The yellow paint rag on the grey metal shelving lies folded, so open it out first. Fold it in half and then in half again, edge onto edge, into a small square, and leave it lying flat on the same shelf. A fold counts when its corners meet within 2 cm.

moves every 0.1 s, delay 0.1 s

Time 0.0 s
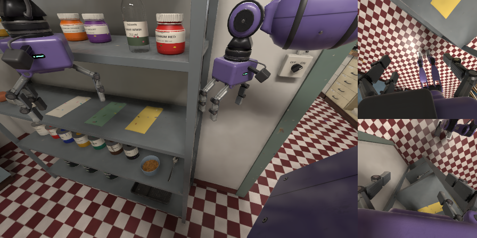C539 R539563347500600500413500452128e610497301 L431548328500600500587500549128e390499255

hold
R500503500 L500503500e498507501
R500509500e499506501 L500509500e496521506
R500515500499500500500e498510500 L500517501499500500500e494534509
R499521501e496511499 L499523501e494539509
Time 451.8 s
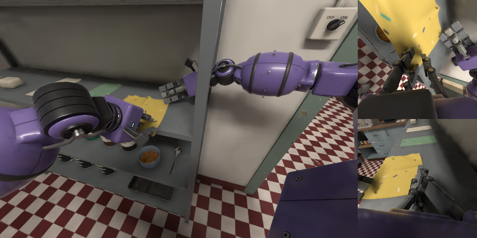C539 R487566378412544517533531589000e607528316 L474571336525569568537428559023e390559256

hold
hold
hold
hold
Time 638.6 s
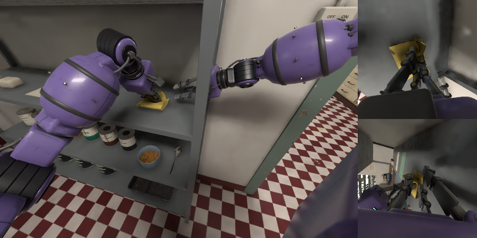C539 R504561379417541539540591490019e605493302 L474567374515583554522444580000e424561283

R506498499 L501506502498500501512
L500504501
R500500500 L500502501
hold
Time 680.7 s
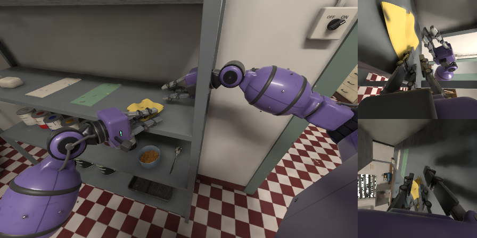C539 R489560377416541536540591491022e610554311 L477570349569518571512402514013e416607239

R475496493502493499500
R475496492502492500500
R475496492502492500500
R475496494502493499500
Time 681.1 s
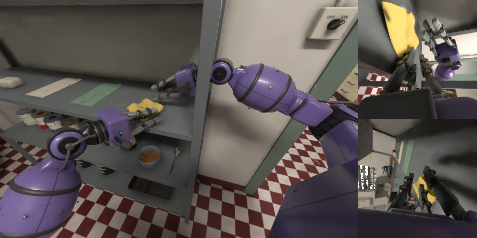C539 R478558373413540528542591498022e603557318 L477570349569518571512402514012e416607238

R475499497501494499500
R475502501500495500500
R477507503500496500500
R480510503500497500500
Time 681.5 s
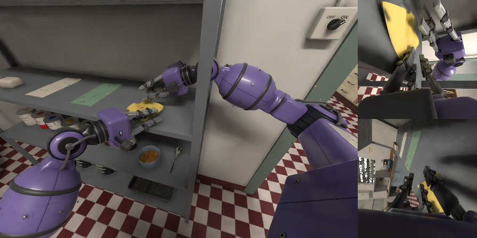C539 R467559373411541521543590502022e593561323 L477570349569518571512402514012e416607238

R488513503500498501500
R496515502
R500511501500500500500
hold
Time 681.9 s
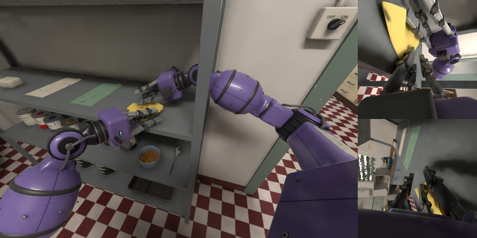C539 R464565374411541519542591503022e590565324 L477570349569518571512402514012e416607238

hold
R503500502500502500500
R506501505500503500500
R507501507500503500500
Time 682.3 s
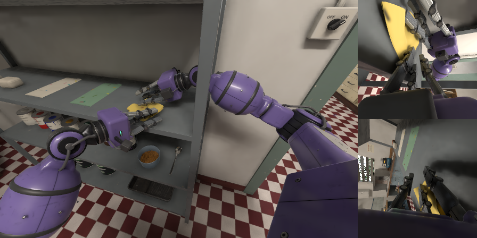C539 R465565375411541521542591502022e591564323 L477570349569518571512402514012e416607238

R506500507500503500500e506494499
R506500506500503500500
R506500506500503500500
hold
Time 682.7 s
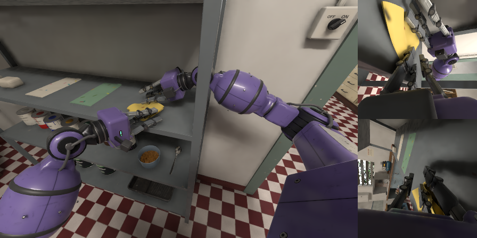C539 R468565378412541525542591500022e593562323 L477570349569518571512402514012e416607239

hold
hold
R502500502500501500500
R505500504500502500500
R506501505500503500500
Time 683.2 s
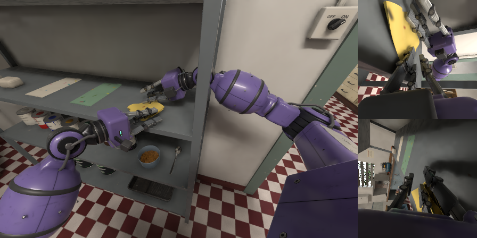C539 R468565378413541526542591500022e594562322 L477570349569518571512402514012e416607239

R505501504500503500500
R505500504500503500500
R505500504500503500500
hold
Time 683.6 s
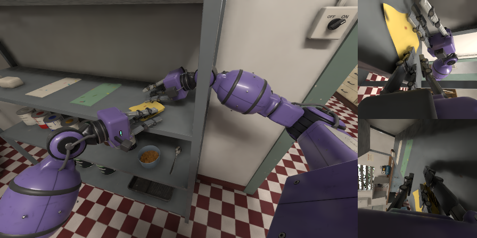C539 R471565380414541530542591498022e596561322 L477570349569518571512402514012e416607239

hold
hold
R500490500500501500507
R502480500500501500514
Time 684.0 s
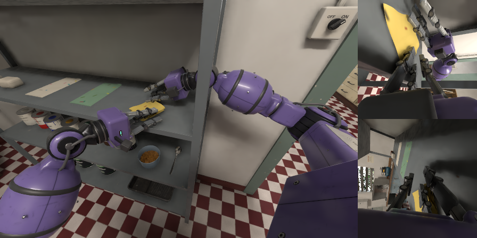C539 R471565381414541531542591497022e596560322 L477570349569518571512402514012e416607239

R509479499500501500500
R516486498499502500520
R523491499498503501500
R526495499498503501503
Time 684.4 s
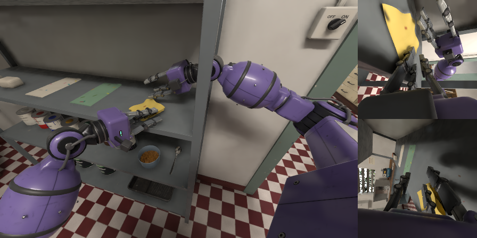C539 R476557380415541533542591495043e601554319 L477570349569518571512402514012e416607238

R527500498498503500500
R525505498498503500500
R523507498499502501500
R519507498499502501500
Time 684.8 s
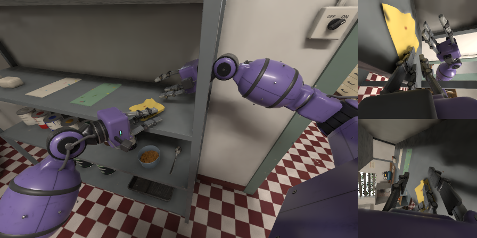C539 R488557379416541536541591491046e610552312 L477570349569518570512402514012e416607239

R511505499
R503502500500501499503
hold
R500500500500500500500
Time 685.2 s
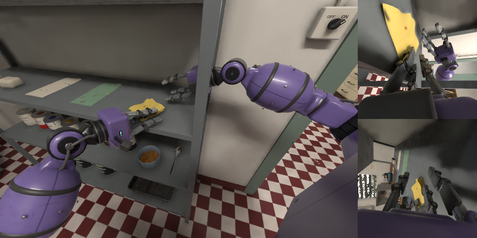C539 R492559379417541538540591490046e612551310 L477570349569518571512402514012e416607239

hold
hold
hold
R491500496501497500492
